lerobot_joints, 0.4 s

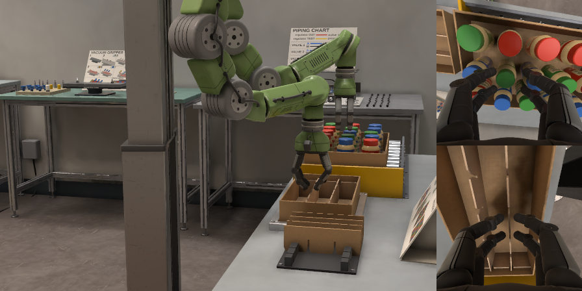R joints -44 -23 41 76 142 116 18, 317 34 22, 0 0 -100, -98 22 0, 15, tips 18 -16 146, 18 15 147, -18 15 146, -18 -15 146. L joints 24 0 26 90 111 158 -9, 441 361 136, 0 0 -100, 10 99 0, 44, tips 18 30 147, 18 -30 147, -18 -30 147, -18 30 147. Torso joints 844. Base. Camera 174 -1771 474, -6 98 -19, 100 6 -1
{"right_j1.pos": -44.3, "right_j2.pos": -23.0, "right_j3.pos": 41.2, "right_j4.pos": 76.4, "right_j5.pos": 141.6, "right_j6.pos": 115.7, "right_j7.pos": 18.5, "right_grip.pos": 12, "right_thumb_x.pos": 18.5, "right_thumb_y.pos": -15.8, "right_thumb_z.pos": 146.1, "right_index_x.pos": 18.4, "right_index_y.pos": 15.4, "right_index_z.pos": 146.6, "right_middle_x.pos": -18.4, "right_middle_y.pos": 15.3, "right_middle_z.pos": 146.3, "right_ring_x.pos": -18.4, "right_ring_y.pos": -14.7, "right_ring_z.pos": 146.2, "left_j1.pos": 24.3, "left_j2.pos": -0.2, "left_j3.pos": 26.3, "left_j4.pos": 90.2, "left_j5.pos": 111.4, "left_j6.pos": 157.8, "left_j7.pos": -8.9, "left_grip.pos": 35, "left_thumb_x.pos": 18.4, "left_thumb_y.pos": 29.8, "left_thumb_z.pos": 146.9, "left_index_x.pos": 18.4, "left_index_y.pos": -29.8, "left_index_z.pos": 146.5, "left_middle_x.pos": -18.4, "left_middle_y.pos": -29.8, "left_middle_z.pos": 146.5, "left_ring_x.pos": -18.4, "left_ring_y.pos": 29.8, "left_ring_z.pos": 146.5, "t1.pos": 844.4, "forward.pos": 0.0, "left.pos": 0.0, "turn_left.pos": 0.0}

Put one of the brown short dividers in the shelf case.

{"right_j1.pos": -39.1, "right_j2.pos": -28.4, "right_j3.pos": 44.8, "right_j4.pos": 82.3, "right_j5.pos": 137.8, "right_j6.pos": 122.6, "right_j7.pos": 23.2, "right_grip.pos": 13, "right_thumb_x.pos": 18.5, "right_thumb_y.pos": -16.9, "right_thumb_z.pos": 146.1, "right_index_x.pos": 18.4, "right_index_y.pos": 16.1, "right_index_z.pos": 146.5, "right_middle_x.pos": -18.4, "right_middle_y.pos": 17.0, "right_middle_z.pos": 146.4, "right_ring_x.pos": -18.4, "right_ring_y.pos": -16.2, "right_ring_z.pos": 146.3, "left_j1.pos": 24.2, "left_j2.pos": -0.2, "left_j3.pos": 26.2, "left_j4.pos": 90.2, "left_j5.pos": 111.4, "left_j6.pos": 157.8, "left_j7.pos": -8.8, "left_grip.pos": 35, "left_thumb_x.pos": 18.4, "left_thumb_y.pos": 30.3, "left_thumb_z.pos": 146.3, "left_index_x.pos": 18.4, "left_index_y.pos": -30.1, "left_index_z.pos": 146.6, "left_middle_x.pos": -18.4, "left_middle_y.pos": -30.1, "left_middle_z.pos": 146.6, "left_ring_x.pos": -18.4, "left_ring_y.pos": 30.1, "left_ring_z.pos": 146.6, "t1.pos": 844.4, "forward.pos": 0.1, "left.pos": 0.0, "turn_left.pos": 0.0}
